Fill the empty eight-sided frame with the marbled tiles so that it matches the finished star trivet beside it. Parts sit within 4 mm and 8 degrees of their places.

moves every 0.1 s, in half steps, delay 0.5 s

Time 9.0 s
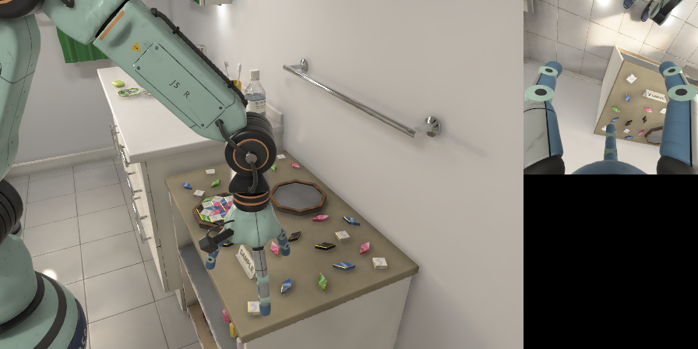C531 R494630373500600500475500597142t500418647i571541647m429541647e429510368

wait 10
B500501500
B501504501
B502508503
B503512505
B504516506
B504520507
B505523509
B506526510
B507529511
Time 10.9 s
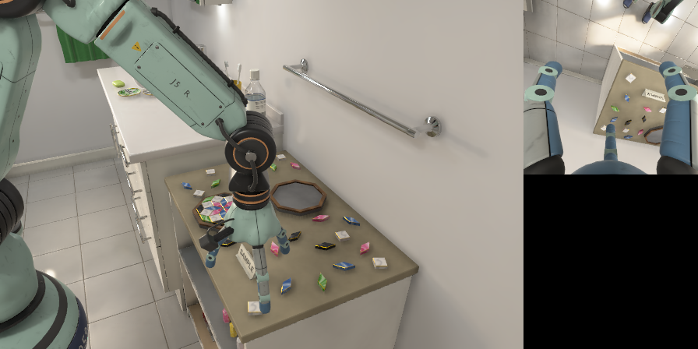C531 R494630376500600500474500597142t500418647i571541647m429541647e429510372

B507531511
B507533512
B508535513
B508537514
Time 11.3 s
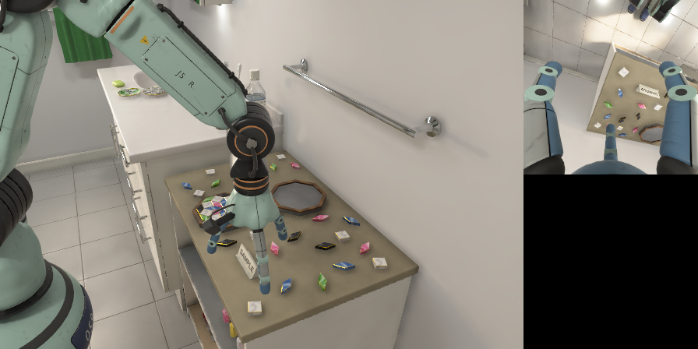C531 R494630388500600500472500596142t500418647i571541647m429541647e428510383

B508537514
B508538514
B509538514
B509538514
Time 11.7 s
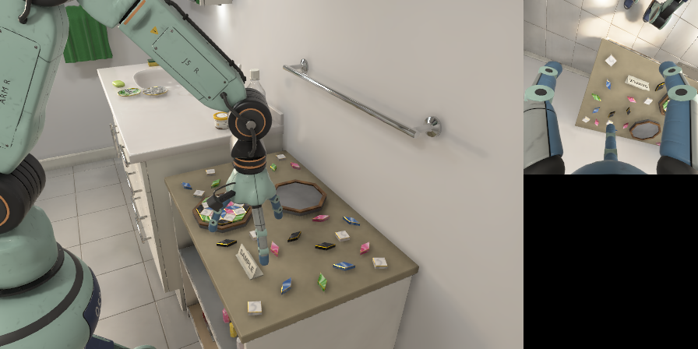C531 R492630406500600500468500595142t500418647i571541647m429541647e427510399

B508537514
B507535513
B507533512
B507531511
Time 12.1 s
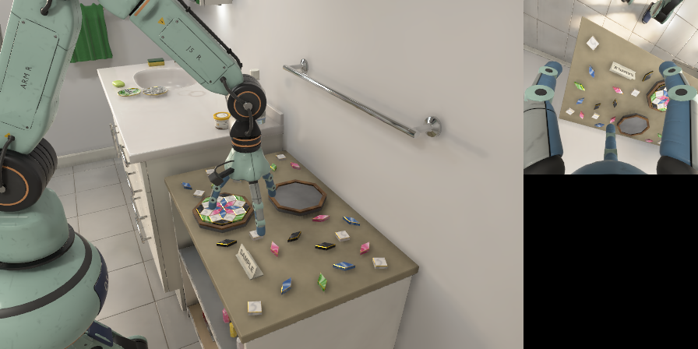C531 R489630427500600500464500593142t500418647i571541647m429541647e425510417

B507530511
B506527510
B506523509
B505520508
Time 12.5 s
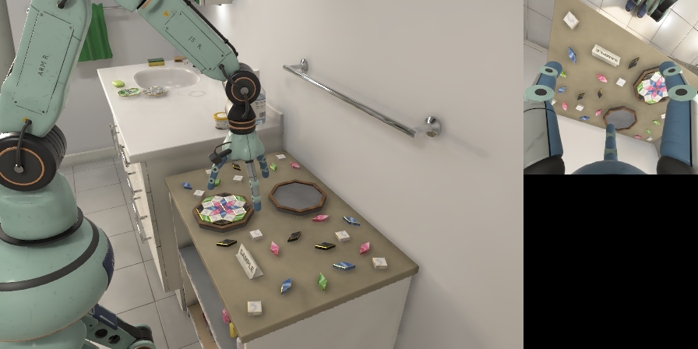C531 R486630447500600500460500592142t500418647i571541647m429541647e422510435

B504516506
B503513504
B502509503
B501505502
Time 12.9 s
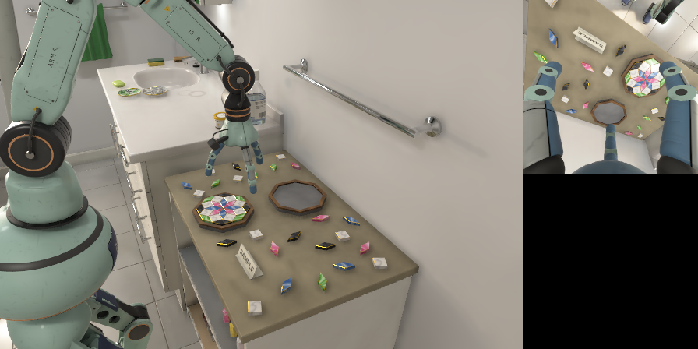C531 R483630463500600500458500591142t500418647i571541647m429541647e419510448

hold
hold
R500514497500502500500t500504500i496498500m504498500
R497530494500504500500t500512500i490494500m510494500
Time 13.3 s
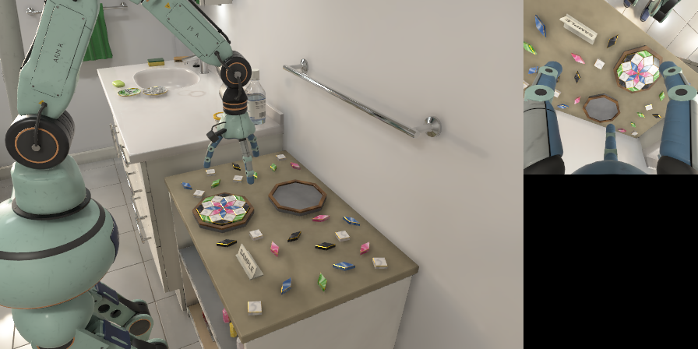C531 R481630472500600500456500590142t500418647i571541647m429541647e418510454

R491554489500508500500i490494500m510494500
R485574481500512500500t500510499i491495499m509495499
R482588473500514500500t500506500i491495500m509495500
R479596470500516500500t500505500i490495500m510495500
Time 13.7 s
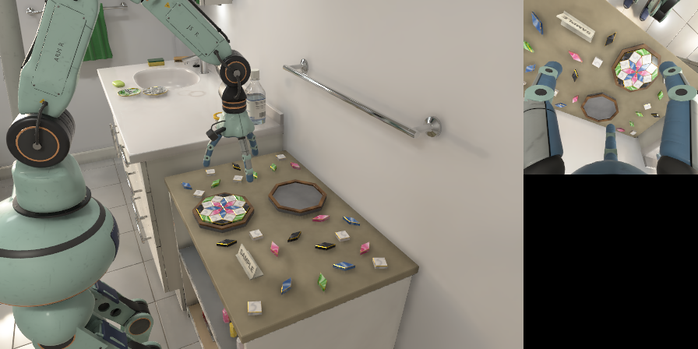C531 R481630472500600500456500590142t500418647i571541647m429541647e418510455

R479600467500518500500t500505500i490494500m510494500
R481598467500518500500t500507500i490494500m510494500
R484586472500514500500t500508500i490494500m510494500
R486572479500512500500t500508500i490494499m510494499
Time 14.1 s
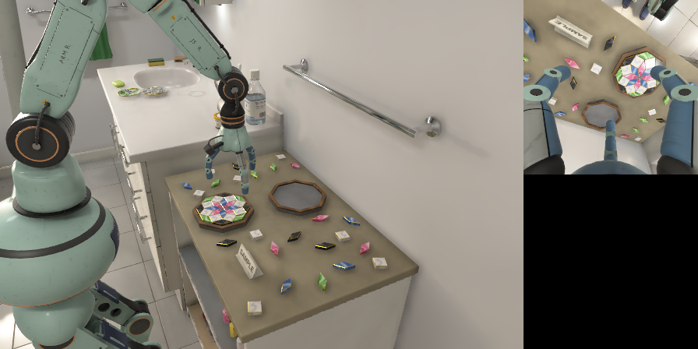C531 R478644469500600500463500593118t500432647i558533647m442533647e426515456

R491560486499508499500t500508500i490494495m510494495
R493552493499504499500t500509500i490494491m510494491
R496542499t500509500i489493487m511493487
R499532499t500511495i490494491m510494491
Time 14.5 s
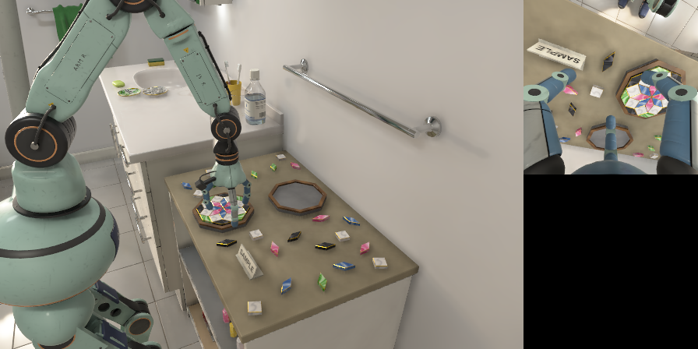C531 R474665462499600500475499597095t500440647i546527647m454527647e440525457

R500524500500500500500t500512491i491495495m509495495
R499514501t500511488i497499498m503499498
R499508501t500512490i496498499m504498499
R499504501t500510495
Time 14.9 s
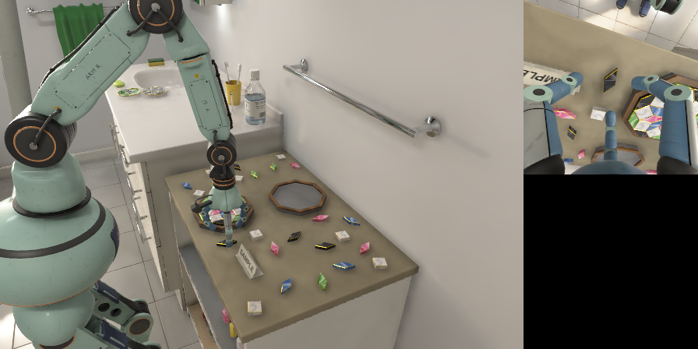C531 R472678460499600500480500598067t500450647i533519640m467519640e448533457

R500502500t500507498
Rt500501502i497498499m503498499
Rt500502500i488493494m512493494
Rt500499499i500500501m500500501
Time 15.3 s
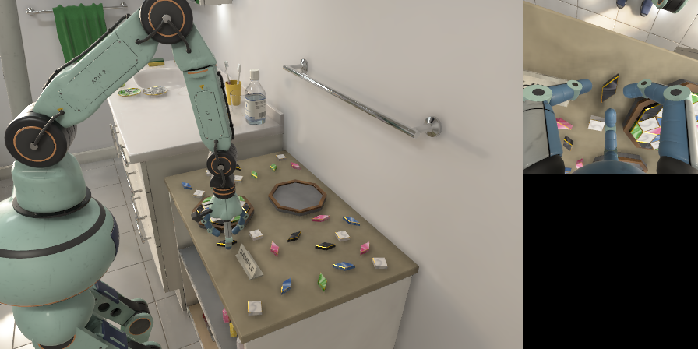C531 R472683460499600500480500598043t500466636i524514633m476514633e450536458

Rt500502499i503502502m497502502
R499506499500498500500
R497510497500496500500t500502500
R497514497
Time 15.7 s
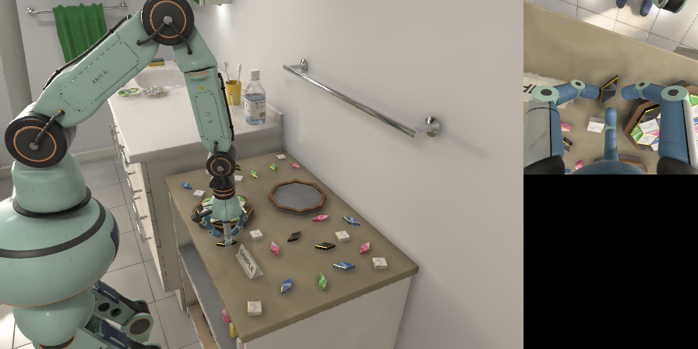C531 R472683460499600500480500598033t500473634i520512632m480512632e450537458

R499516499500498500500
R500512500
hold
R500502500
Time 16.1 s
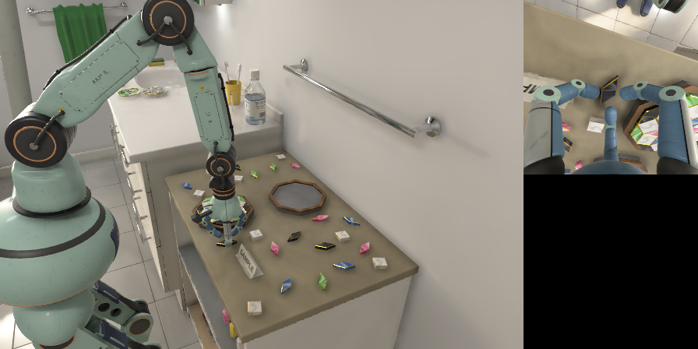C531 R472684459499600500479500598032t500475633i520512633m480512633e451537458

Rt500506500i496497500m504497500
hold
Rt500505500i495497500m505497500
Rt500501500i495498500m505498500
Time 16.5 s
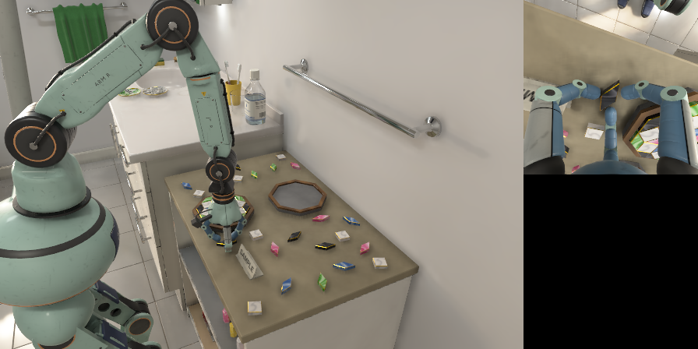C531 R471687459499600500478500597033t500475633i521512633m479512633e452539458

Rt500500499i498499499m502499499
Rt500502497i496497496m504497496
Rt500505496i494496494m506495494
Rt500506497m506495495
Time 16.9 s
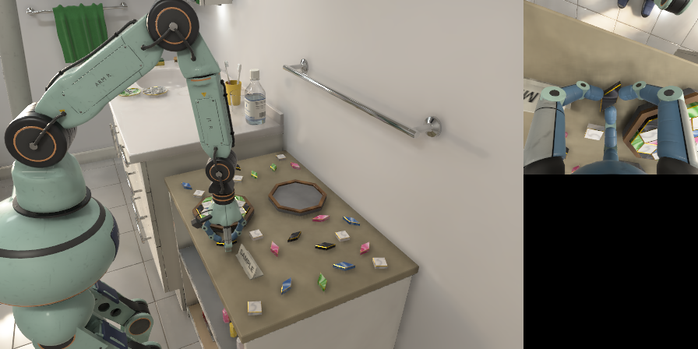C531 R471687459499600500478500597024t500480633i517510633m482510633e452540458

Ri496496497
hold
Ri497495498m504494497
hold
hold
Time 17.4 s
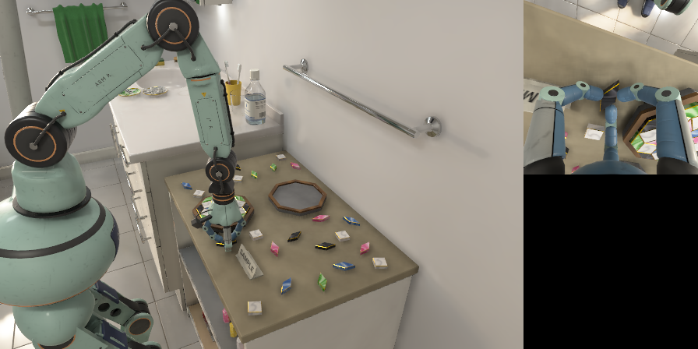C531 R471687459499600500478500597021t500479632i515510631m485510632e452540458

R500492500
R500484500
R500472500
R502464504i498495498m503493497
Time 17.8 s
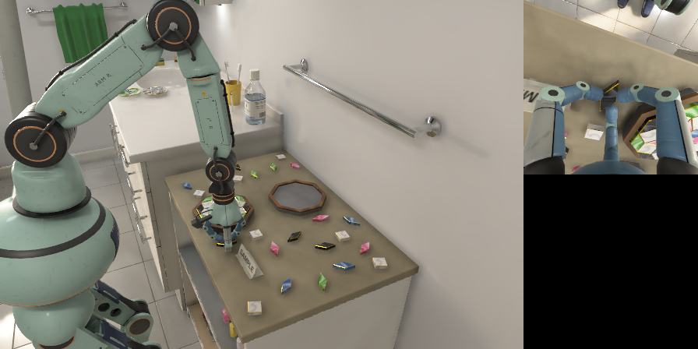C531 R471687459499600500478500597021t500479633i514510631m485510632e452540458

R511460515500502500500
R524462533500504500500
R544472556500504500500
R559484578500506500500
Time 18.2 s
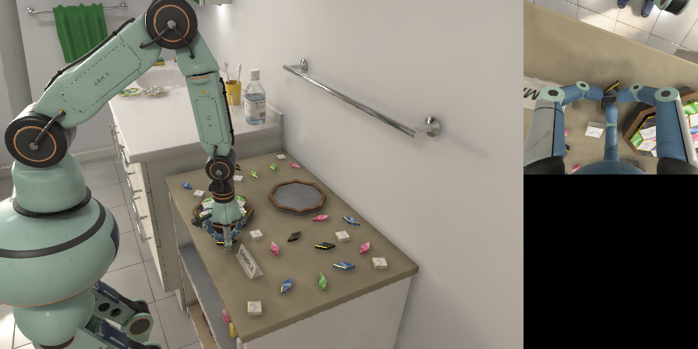C531 R471684459499600500478500597021t500479633i514509631m485510632e450537458

R566496594500508500500
R568502604500508500500t500506496i499495498
R574500610500508500500
R578494608503508500500
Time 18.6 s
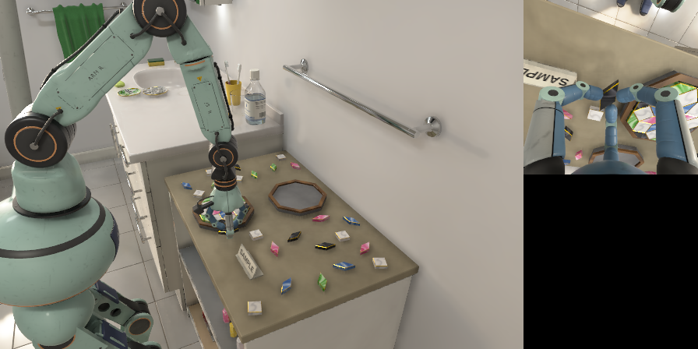C531 R475676464499600500480500598021t500479633i514509632m485510632e446532461

R576494607503508500500
R573496607501508499500
R572502605501510499500
R570506604501510499500
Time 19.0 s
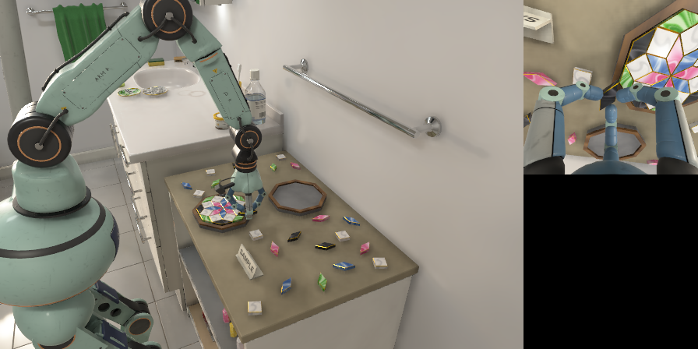C531 R490675486499600499485501599021t500479633i515509632m485509632e448540471

R570514598503508497500
R564520587503506497500
R550522567501506499500
R536522546
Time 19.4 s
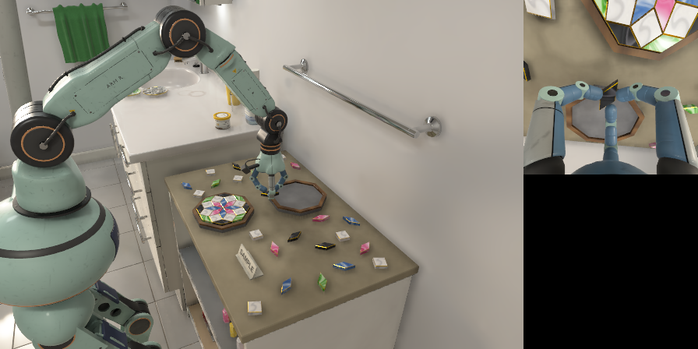C531 R506674509499600499491501600021t500479633i515508632m485509632e452554481

R521518524
R509512508
R503506503i499496499m502494497
R503502500
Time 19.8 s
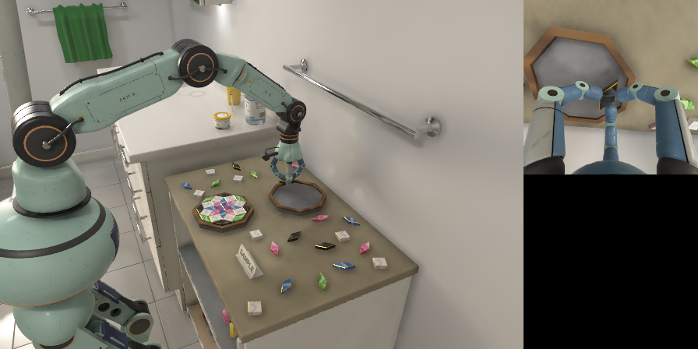C531 R520677530499600499498501600021t500479633i515508632m485509632e456577490

R501500499501502499500
hold
R500500500
hold
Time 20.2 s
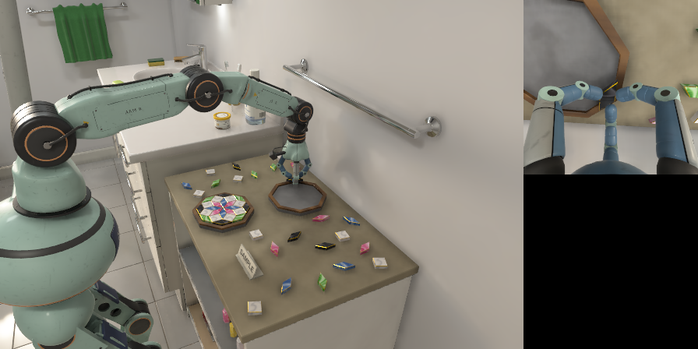C531 R524680535499600500498500600021t500479633i515508632m485509632e456586491

hold
hold
R503500497
R507500495500502500500
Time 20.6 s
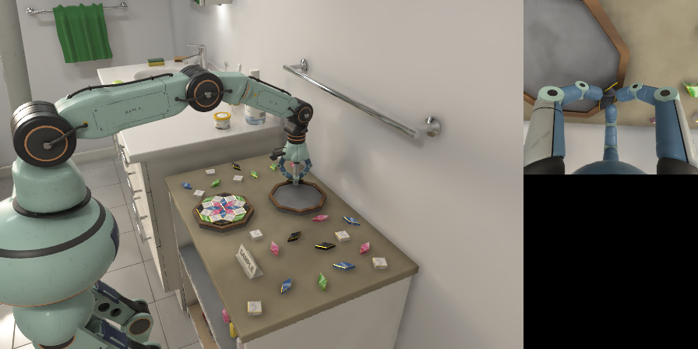C531 R524681535500600500499500600021t500479633i515508632m485509632e457585491

R506502497
hold
R501504499
R501508499t500507495i499496498
R500508500
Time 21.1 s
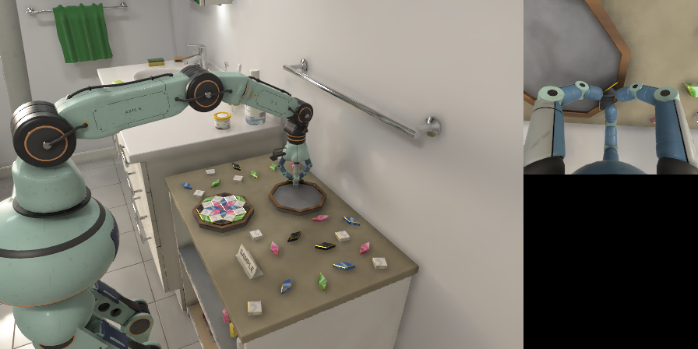C531 R525681534500600500500500600021t500479633i515508632m485509632e457586491

R500506500
R499506501
R497504503
R499500504
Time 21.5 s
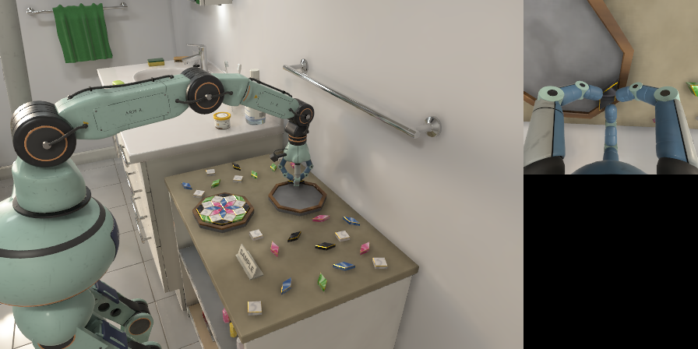C531 R525682534500600500500500600021t500479633i515508632m485509632e457587490

R500500506
hold
hold
hold
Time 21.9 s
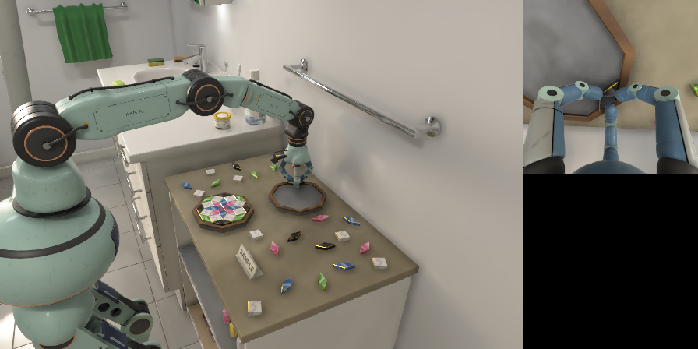C531 R525683534500600500500500600021t500478632i515508632m485509632e457588491

R500498500t500504498i500498500m501497499
Rt500501500i499500500m501500500
R500498500t500498500i502501500m498501500
R500498500t500495500i504502500m496502500
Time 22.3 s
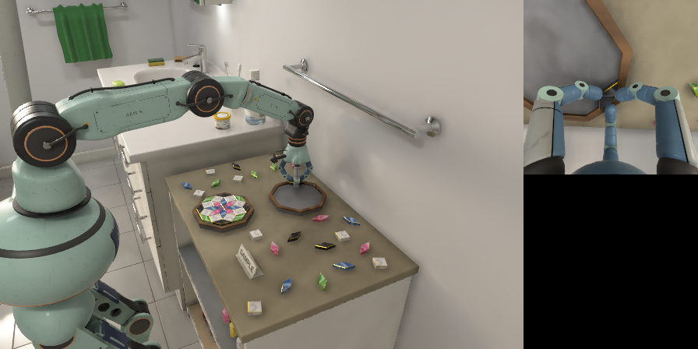C531 R525683535500600500500500600021t500478632i515508632m485509632e457588491

R500494500t500496500i505503500m495503500
R497488500t500499500i504503500
R490482493
R482478487m499501500
R475472483t500501500i501501501
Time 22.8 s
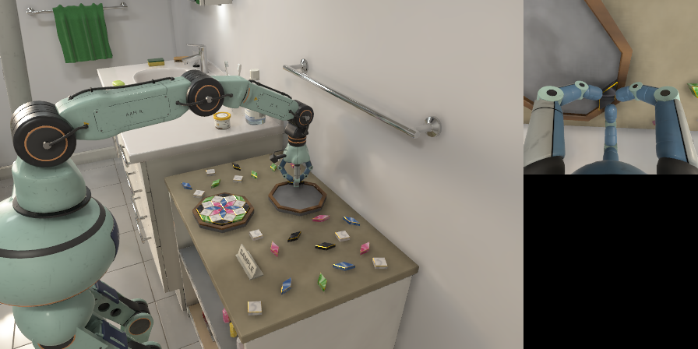C531 R525683535500600500500500600023t500477633i516508632m484509632e457588491

R469470483
R477476487
R490486493
hold
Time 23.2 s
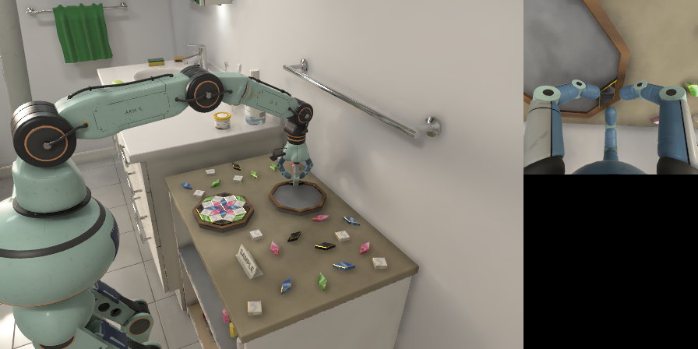C531 R523680534500600500500500600031t500475633i520511632m480512632e456580490

hold
hold
hold
R500502500
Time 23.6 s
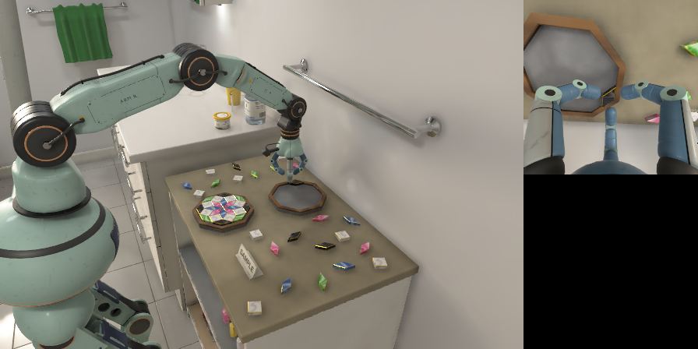C531 R518674531500600501500499600032t500476633i521512633m480512632e454569489

R500504500e506492505
Re512480508
R501500501e513472509
Re513476509
R499502499e513478509
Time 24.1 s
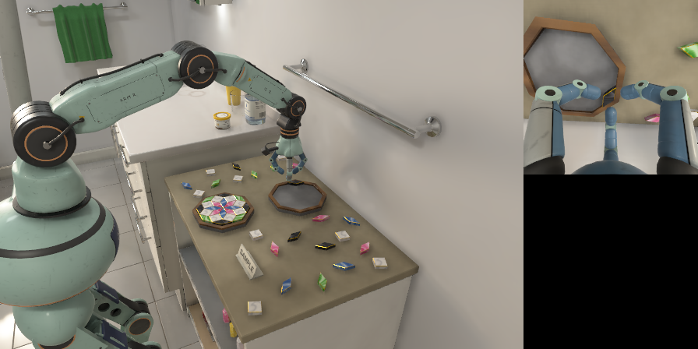C531 R518674531500600500500500600032t500476633i521512633m480512632e454569489

R500494500e510480507
Re504490504
hold
hold
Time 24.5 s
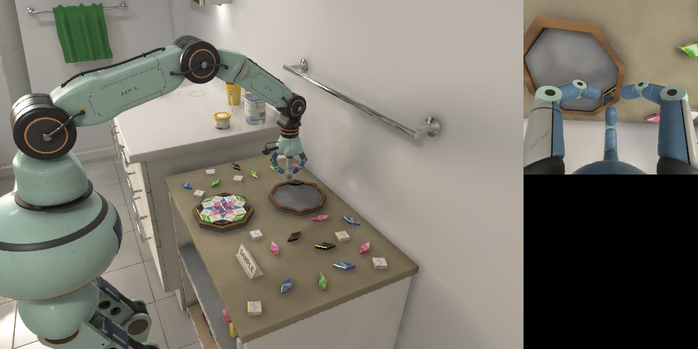C531 R518674531500600500500500600032t500476633i521512633m480512632e457565491

R500496500
hold
hold
R499500507500508500500
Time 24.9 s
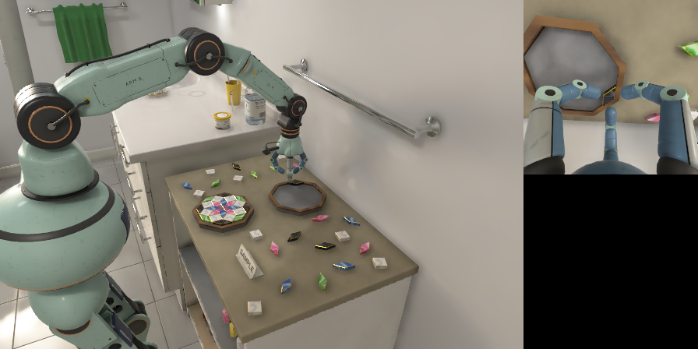C531 R518674531499600500500500600032t500476633i521512633m480512632e458562492

R495500517500518500500
R490502534500536500500
R486504555500556500500
R482506567501572501500
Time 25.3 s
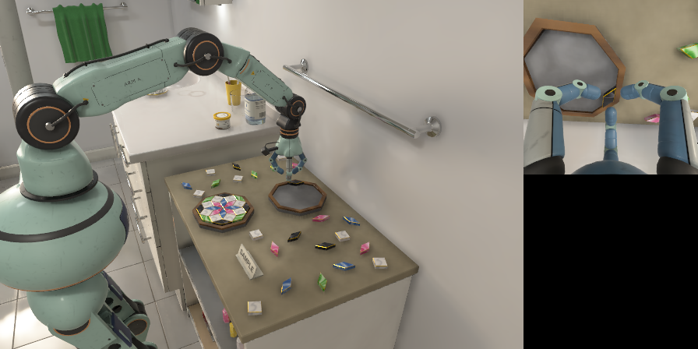C531 R518674531500600500500500600032t500476633i521512633m480512632e458562492

R475504575503584500500
R474504576503592500500
R477506579503594500500
R478508578503588500500
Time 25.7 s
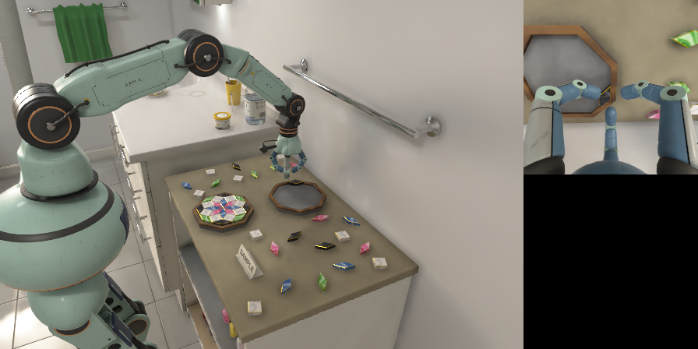C531 R517674536500600500521500598032t500476633i521512633m480512632e457565495

R480506573503578500500
R483512558501562499500
R489520536501542499500
R495522517503522500500
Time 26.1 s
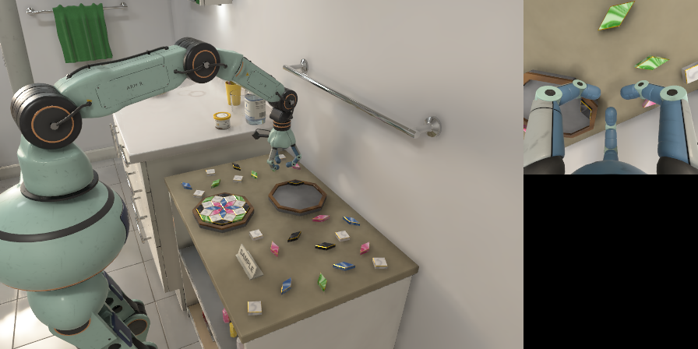C531 R511675553500600502576499565032t500476633i521512633m480512632e452573503

R499522507
R501520501
R500516500
R500510500
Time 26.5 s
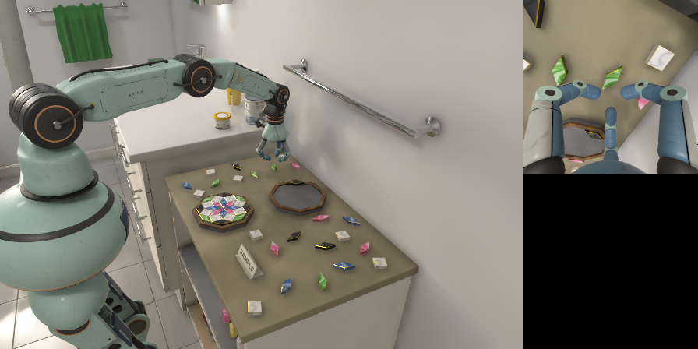C531 R507678567502600502598498518032t500476633i521512633m480512632e448586508

R500506500
hold
hold
R503506497500504500500
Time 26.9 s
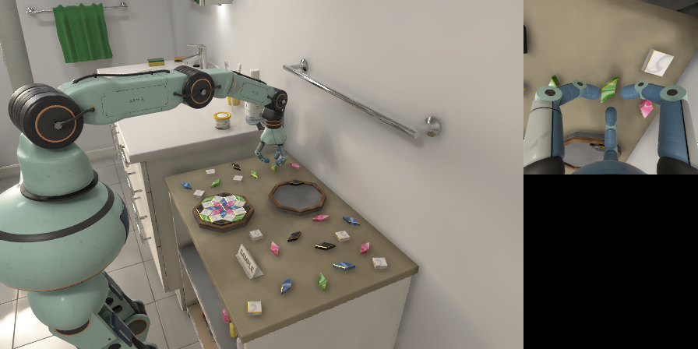C531 R507682568502600503599498512032t500476633i521512633m480512632e448591508

R505512494500508500500
R504514496
R501514499
R500510500
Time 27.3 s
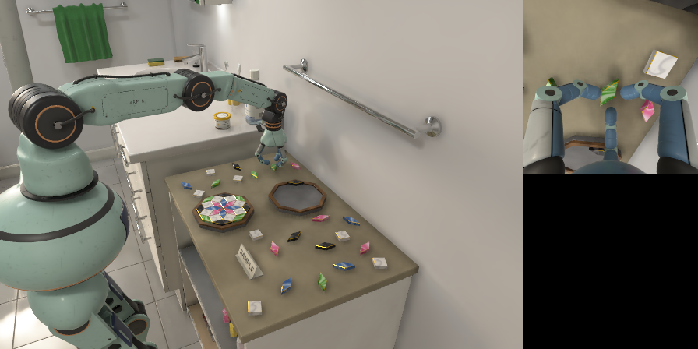C531 R507683568502600503599498512032t500476633i521512633m480512632e448592508

R500508500
hold
hold
Rt500505500i495498500m504497500
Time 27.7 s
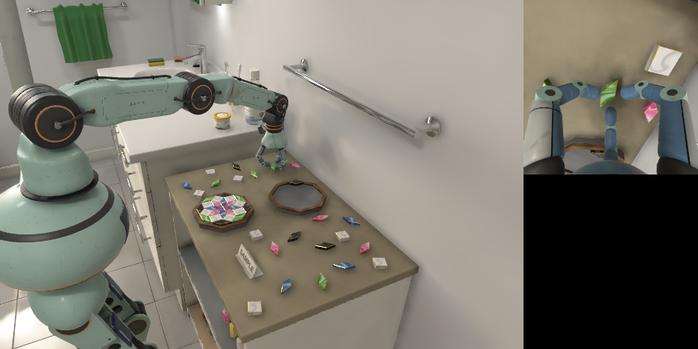C531 R507686567502600503600498508032t500476633i521512633m480512632e448595508

hold
Rt500505500i495497500
Rt500501500i495497500m504498500
Rt500500499i498498498m502499499
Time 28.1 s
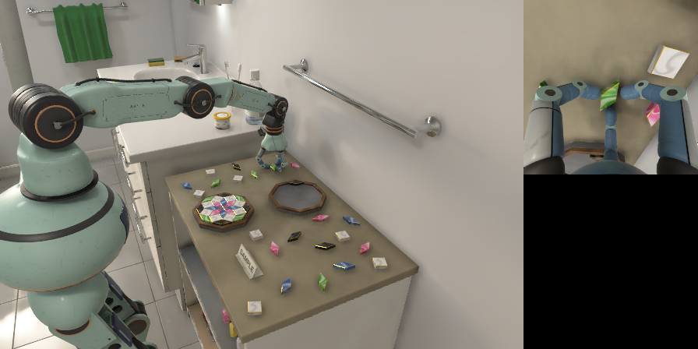C531 R507687567502600503600498508032t500476633i521512633m480512632e448597508

Rt500502498i495497496m505497497
Rt500505496i493496494m507496495
Rm506496496
Rt500507497i494495496m505495496
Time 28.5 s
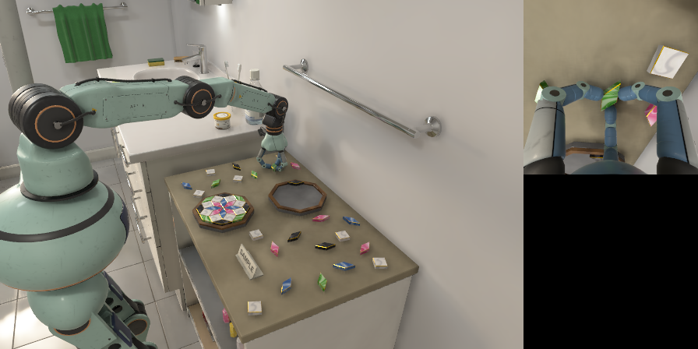C531 R507687567502600503600498508024t500480633i517510634m483510633e448597508

Ri496494497
Rm504494497
Rt500506497
hold
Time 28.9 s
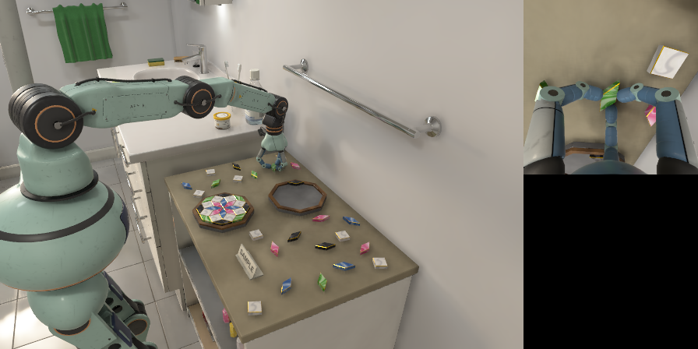C531 R507687567502600503600498508021t500479632i514510631m486510631e448597508

R500498500
R500494500
R499486499i497493497m503493496
R500476494500498500500
